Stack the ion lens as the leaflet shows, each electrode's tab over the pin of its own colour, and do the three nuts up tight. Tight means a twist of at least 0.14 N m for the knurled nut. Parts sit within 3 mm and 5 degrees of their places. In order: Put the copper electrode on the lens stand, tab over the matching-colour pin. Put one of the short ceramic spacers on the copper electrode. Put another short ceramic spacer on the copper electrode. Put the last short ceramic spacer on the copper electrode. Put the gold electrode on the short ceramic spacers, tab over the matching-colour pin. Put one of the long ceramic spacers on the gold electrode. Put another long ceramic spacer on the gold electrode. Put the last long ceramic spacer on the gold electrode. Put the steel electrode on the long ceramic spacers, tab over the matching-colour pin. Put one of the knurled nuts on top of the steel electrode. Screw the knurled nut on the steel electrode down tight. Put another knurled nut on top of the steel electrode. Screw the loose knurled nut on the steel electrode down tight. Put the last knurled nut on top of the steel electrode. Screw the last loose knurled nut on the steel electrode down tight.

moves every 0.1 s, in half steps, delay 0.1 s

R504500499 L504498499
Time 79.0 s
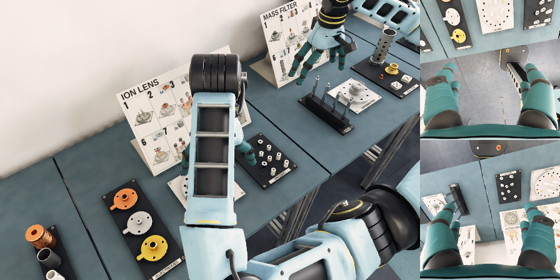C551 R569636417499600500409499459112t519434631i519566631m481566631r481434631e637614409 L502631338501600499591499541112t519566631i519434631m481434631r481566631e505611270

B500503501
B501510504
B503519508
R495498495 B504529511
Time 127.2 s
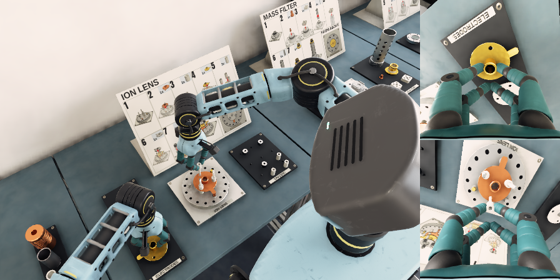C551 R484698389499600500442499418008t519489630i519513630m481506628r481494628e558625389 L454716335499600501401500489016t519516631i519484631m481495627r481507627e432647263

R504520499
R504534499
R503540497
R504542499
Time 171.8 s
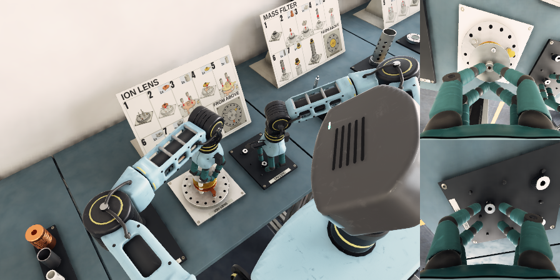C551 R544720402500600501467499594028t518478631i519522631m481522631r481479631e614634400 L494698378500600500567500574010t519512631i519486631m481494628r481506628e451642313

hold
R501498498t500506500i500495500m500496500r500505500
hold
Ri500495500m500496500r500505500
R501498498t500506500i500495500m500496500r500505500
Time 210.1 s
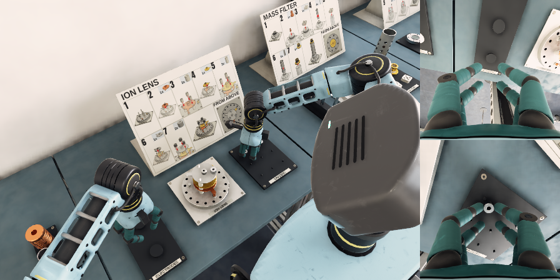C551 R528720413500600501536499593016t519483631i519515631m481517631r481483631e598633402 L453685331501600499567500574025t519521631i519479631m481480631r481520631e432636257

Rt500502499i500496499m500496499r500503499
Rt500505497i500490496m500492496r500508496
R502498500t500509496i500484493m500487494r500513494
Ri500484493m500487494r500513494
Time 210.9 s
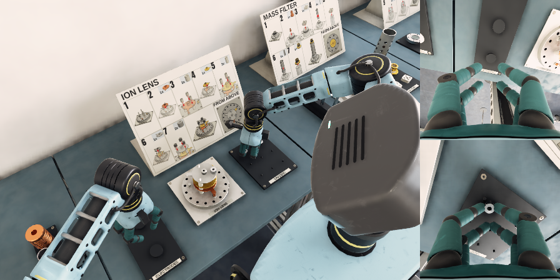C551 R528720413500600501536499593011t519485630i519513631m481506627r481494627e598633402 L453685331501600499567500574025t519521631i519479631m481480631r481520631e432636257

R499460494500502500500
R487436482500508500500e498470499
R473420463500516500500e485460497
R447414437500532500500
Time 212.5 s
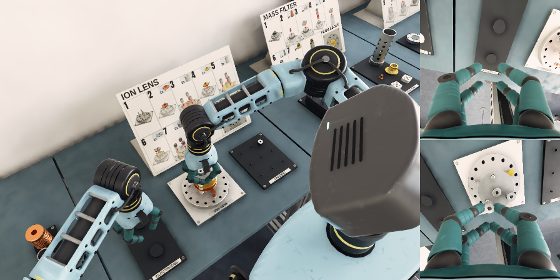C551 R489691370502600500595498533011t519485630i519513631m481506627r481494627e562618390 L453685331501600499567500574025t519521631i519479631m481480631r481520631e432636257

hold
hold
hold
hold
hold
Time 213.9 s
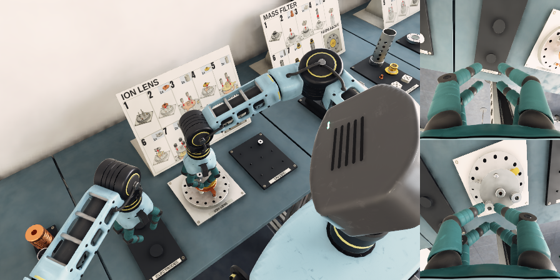C551 R489694370501600500595499532011t519485630i519513631m481506627r481494627e561620390 L453685331501600499567500574025t519521631i519479631m481480631r481520631e432636257

R504506499t500509497i500483492
R502506501
R502506501
R502506500
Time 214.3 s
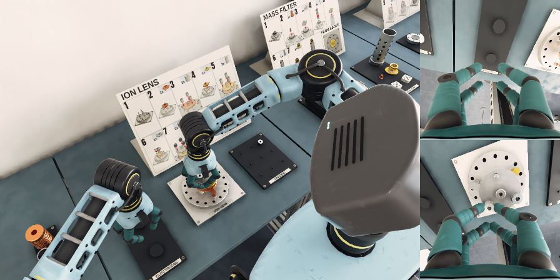C551 R489696370501600500595499532011t519485630i519513630m481506627r481494627e560620390 L453685331501600499567500574025t519521631i519479631m481480631r481520631e432636257

R502504500500506500500
R500502498500528500500
R496502499500556500500
R491500498500576500500
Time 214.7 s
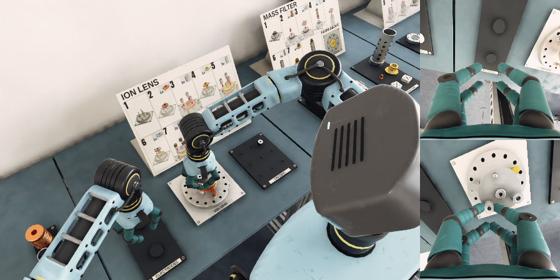C551 R489697370501600500597499525011t519485630i519512630m481506627r481494627e560621390 L453685331501600500567500574025t519521631i519479631m481480631r481520631e432636257

R490500500500584502500e485490487
R488500501500588502500
R490500502500584502500
R493500504500562500500
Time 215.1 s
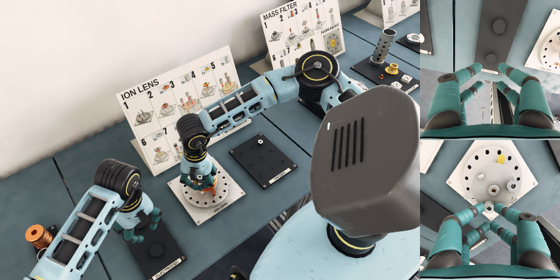C551 R487697370501600500598499478011t519485630i519512630m481506627r481494627e558619388 L453685330501600499567500574025t519521631i519479631m481480631r481520631e432636257

hold
hold
hold
hold
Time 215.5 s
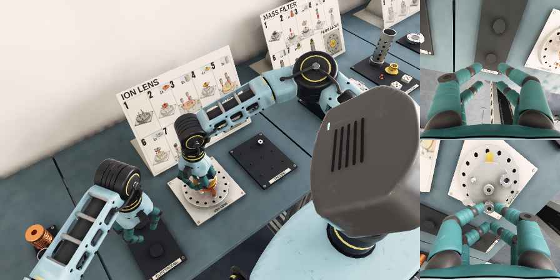C551 R486697370501600499591499458011t519485630i519512630m481506627r481494627e557619387 L453685330501600500567500574025t519521631i519479631m481480631r481520631e432636257

hold
Rt500505499i500492497m500497499r500503499
Rt500499500i500499500m500501500r500501500
Rt500498500i500502500m500502500r500498500
Rt500496500i500504500m500504500r500496500
Rt500496500m500504500r500496500
Rt500498500m500503500
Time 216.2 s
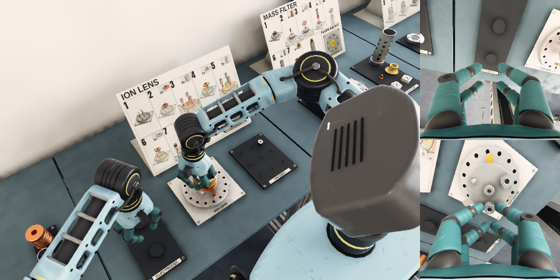C551 R486697371501600499591499458017t519482631i519516631m481509628r481491628e557619387 L453685331501600499567500574025t519521631i519479631m481480631r481520631e432636257

R503498497i500503500m500506501r500495501
Rt500499500i500503500m500507502r500493502
R507500494m500508502r500492502
R516504488500502500500i500502500m500506502r500493502
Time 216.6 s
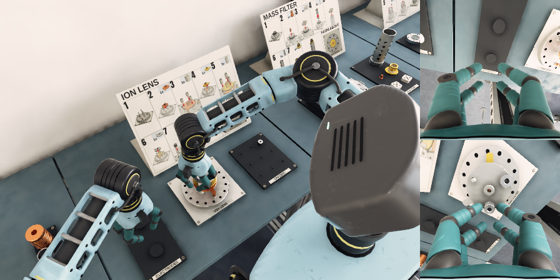C551 R486697370501600499591499458022t519480631i519519631m481515629r481486629e557619387 L453685331501600500567500574025t519521631i519479631m481480631r481520631e432636257

R526506489m500504502
R540504503m500503501r500497501
R519502520500502500500
R471502540
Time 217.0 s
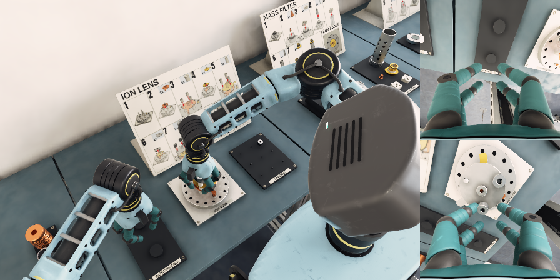C551 R489697370501600500591499458030t519474632i519520631m481520631r481480630e559618388 L453685331501600500567500574025t519521631i519479631m481480631r481520631e432636257

R446500532t500507499
R453500503
R467500475t500501500
R464498463t500499500
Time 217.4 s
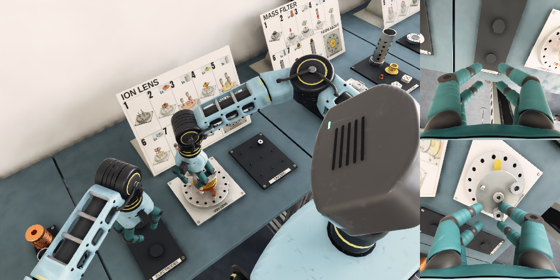C551 R483698374502600499590498457026t519480631i519523631m481520631r481480631e555621387 L453685331501600499567500574025t519521631i519479631m481480631r481520631e432636257

R487500456i500492499
R541502447i500488498
R571502462i500487498
R559500498i500496499
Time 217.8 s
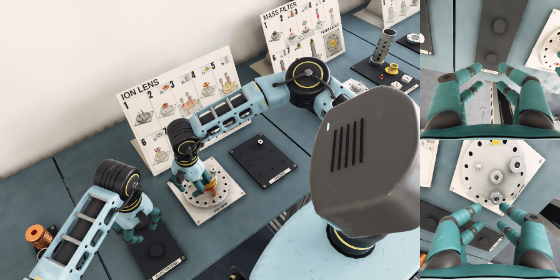C551 R482698367501600500590499457027t519479631i519523631m481520631r481480631e553621385 L453685330501600500567500574025t519521631i519479631m481480631r481520631e432636257

R539498525i500501500
R531498536
R510500543t501503500
R467498551t501507499
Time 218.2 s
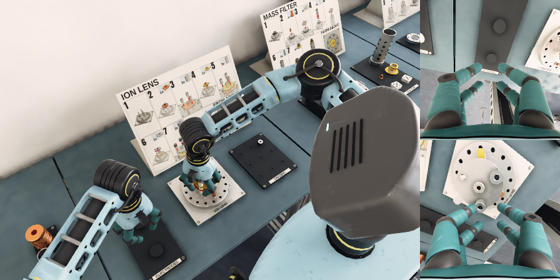C551 R489698369500600500591499458030t518473632i519520631m481520631r481480631e559618389 L453685330501600500567500574025t519521631i519479631m481480631r481520631e432636257

R443498537t501507499
R453498503t500502499
R467498475t499500500
R466498463t500499500
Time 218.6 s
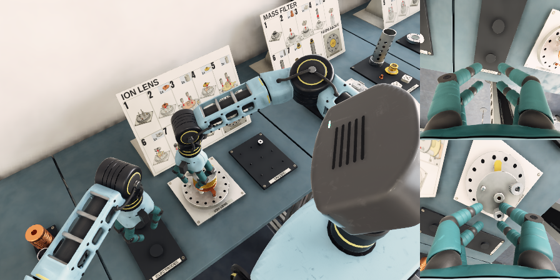C551 R483698374502600499590498457028t519481631i519525631m481520631r481480631e555621387 L453685331501600499567500574025t519521631i519479631m481480631r481520631e432636257

R487500454i500493499
R538500445i500487498e516476506
R567502461i500486498
R557500498i500495499
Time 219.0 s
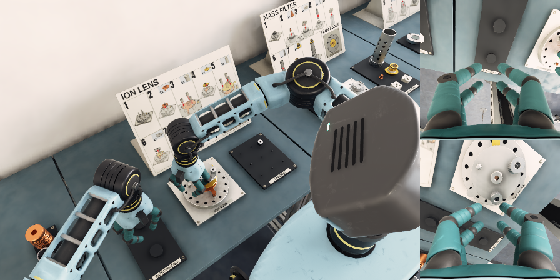C551 R481698368501600500590499457028t519480631i519524632m481520631r481480631e553621385 L453685330501600500567500574025t519521631i519479631m481480631r481520631e432636257

R539498525i500500501
R533500535i500502500
R512502542
R469502551t501507499
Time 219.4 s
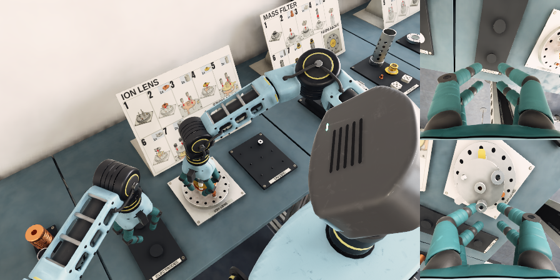C551 R489698369500600500591499457030t518473632i519519631m481520631r481480631e559618388 L453685330501600500567500574025t519521631i519479631m481480631r481520631e432636257

R445502536t500506499i500501500
R453500501t500501500
R467500473
R464498461
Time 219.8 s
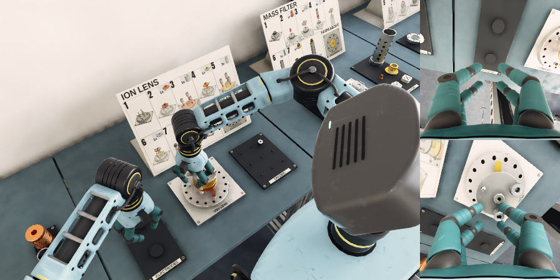C551 R483698375502600500590498457025t519481631i519522631m481520631r481480631e555621387 L454685331501600499567500574025t519521631i519479631m481480631r481520631e432636257

R486498450
R536500438i500493499
R565500455i500490498
R556498494i500496499
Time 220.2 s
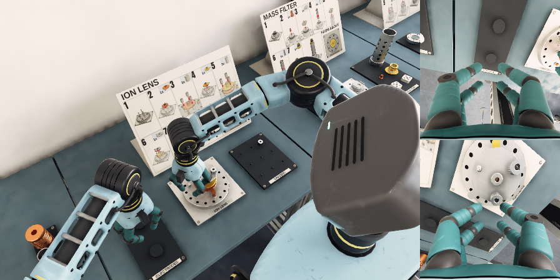C551 R482698368501600500590499457028t519480631i519524632m481520631r481480631e553620385 L453685331501600499567500574025t519521631i519479631m481480631r481520631e432636257

R539498525
R536498537
R512500542
R467500551t501507499
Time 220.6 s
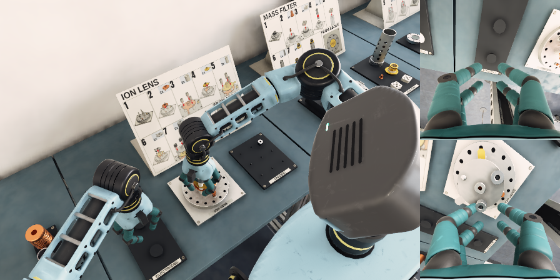C551 R489698369500600500591500458032t518472632i519520631m481520631r481480631e559618389 L453685330501600500567500574025t519521631i519479631m481480631r481520631e432636257

R443500537t501507499
R453500501t500502500
R484500475
R513498468t500499500
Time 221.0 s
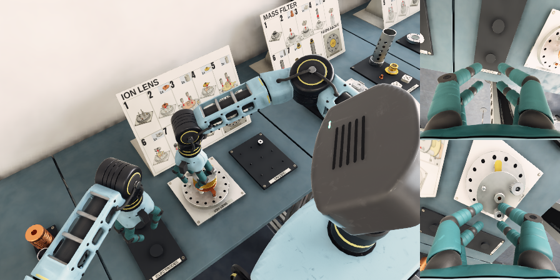C551 R483698374502600499590498457025t519480631i519522631m481520631r481480631e555621387 L453685331501600499567500574025t519521631i519479631m481480631r481520631e432636257

R522498474i500498500e509486504
Ri500497500
R511500495i500499500
hold
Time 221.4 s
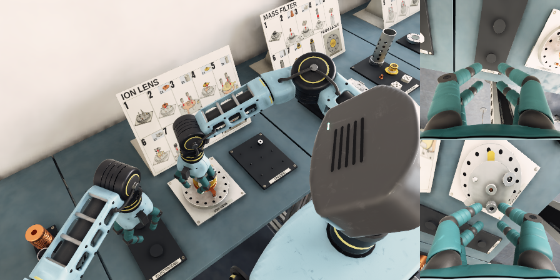C551 R485698370501600500590499457025t519480631i519521631m481520631r481480631e556619387 L453685330501600500567500574025t519521631i519479631m481480631r481520631e432636257

hold
hold
R514498490
R527498485
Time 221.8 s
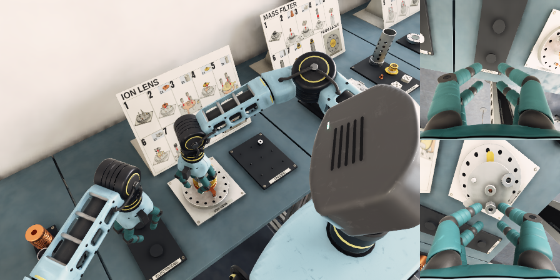C551 R485698370501600499590499457025t519480631i519521631m481520631r481480631e556619387 L453685331501600499567500574025t519521631i519479631m481480631r481520631e432636257

R542498494
R540498511
R497498532
R452498541t500509498
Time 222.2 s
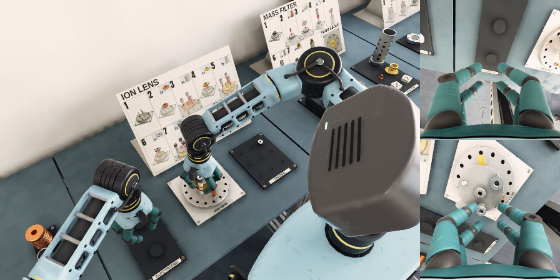C551 R489697370500600500590500457032t519473632i519521631m481520631r481480631e560617389 L453685331501600499567500574025t519521631i519479631m481480631r481520631e432636257

R445498518t500507498
R462500487t500502499
R470500468t500499500
R472500462t500498501
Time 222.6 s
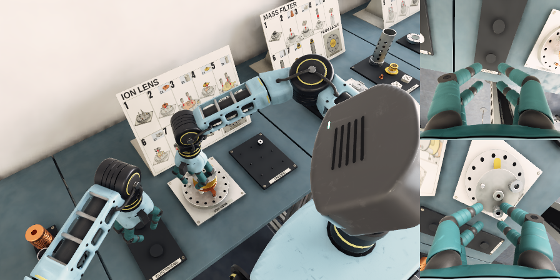C551 R483697374502600499590498457027t519481630i519524632m481520631r481480631e555620386 L453685331501600499567500574025t519521631i519479631m481480631r481520631e432636257

R513500453i500492499
R562498450i500489498
R569498477i500493499
R548498511i500498500
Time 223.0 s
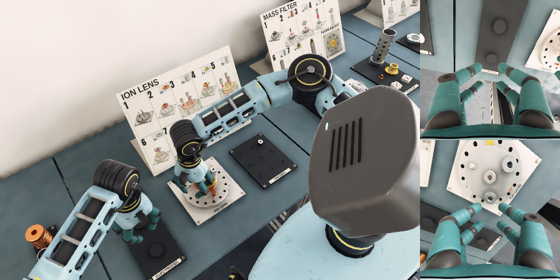C551 R485698365501600500590499457025t519479631i519520631m481520631r481480631e554619385 L453685330501600500567500574025t519521631i519479631m481480631r481520631e432636257

R534498531i500501500
R528500538
R492502553t501505499
R454502557t502510498
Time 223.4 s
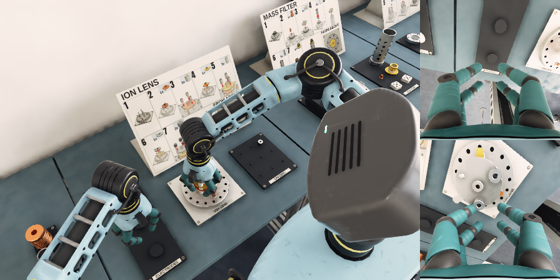C551 R489697368500600500591500458034t517470633i519520631m481520631r481480631e560617389 L452685330501600500567499574025t519521631i519479631m481480631r481520631e432636257

R449500527t502511497
R462498487t501503499
R466498463t500499500
R469498458
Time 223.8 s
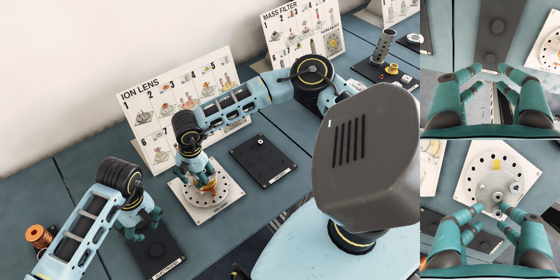C551 R483698373502600499590498457026t519482630i519524632m481520631r481480631e555621387 L454685331501600499567500574025t519521631i519479631m481480631r481520631e432636257

R511500452i500493499e496486493
R562502452i500490498
R569502479i500495499
R548498513i500499500
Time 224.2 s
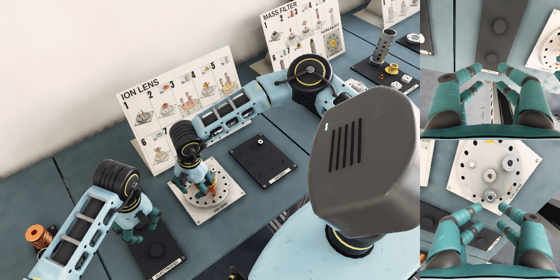C551 R485698365501600500590499457024t519480631i519520631m481520631r481480631e554619385 L453685330501600500567500574025t519521631i519479631m481480631r481520631e432636257

R532498531
R526500539
R491500554
R456500562t502507499
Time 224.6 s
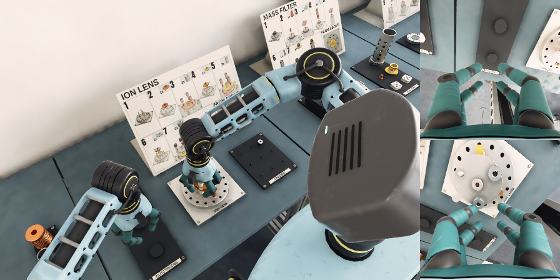C551 R489697368500600499591500458032t516472632i519520631m481520631r481480631e559617388 L452685329501600500567499574025t519521631i519479631m481480631r481520631e432636257

R452500532t502509499
R467498490t501503500
R469498464t500499500
R471498458
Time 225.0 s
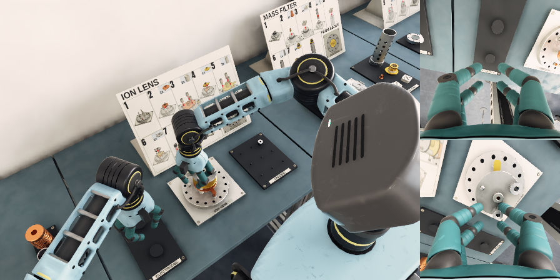C551 R483698373501600499590498457025t519481631i519522631m481520631r481480631e555620386 L454685331501600499567500574025t519521631i519479631m481480631r481520631e432636258

R512498450
R560500452i500491498
R567498479
R547498513i500498499
